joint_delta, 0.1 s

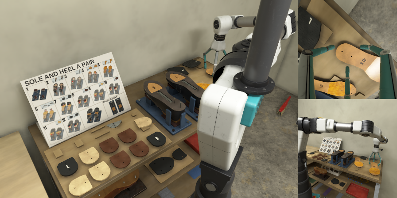R joints 84 98 -106 63 -78 70 -26, 292 -770 32, 0 0 -100, -98 19 0, 98, tips 0 -55 200, 48 28 200, -48 28 200. Torso joints 362. Base. Camera -67 510 823, 42 -66 -62, -84 -54 0

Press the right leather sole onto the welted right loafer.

R497500495501505491499501t500500500i500500500m500500500 B500500500
